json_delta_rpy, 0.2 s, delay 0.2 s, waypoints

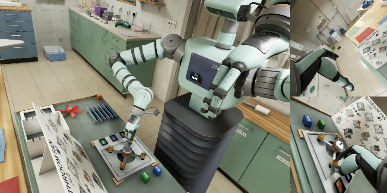R 364 -108 904, 0 0 -100, 94 34 0, 7, tips 15 26 104, 16 54 106, 6 38 53. L 511 267 1368, 0 0 -100, -100 0 0, 81, tips 13 10 103, 18 -89 104, 3 -90 105. Base. Camera 797 367 1512, -62 -61 -51, -75 65 14

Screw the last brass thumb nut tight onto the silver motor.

{"right": {"position": {"x": -2.3, "y": 1.4, "z": -0.4}, "rotation": {"roll": -0.4, "pitch": 0.2, "yaw": 10.9}, "grip": 0.10, "thumb": {"thumb_x": -0.1, "thumb_y": -1.5, "thumb_z": 0.1}, "index": {"index_x": -1.7, "index_y": 1.1, "index_z": -0.2}, "middle": {"middle_x": 0.0, "middle_y": 0.0, "middle_z": -0.1}}, "left": {"position": {"x": 0.2, "y": -0.2, "z": -0.1}, "rotation": {"roll": 0.0, "pitch": 0.2, "yaw": 0.0}}, "base": {"forward": 0.2, "left": -0.2, "turn_left": 0.0}}
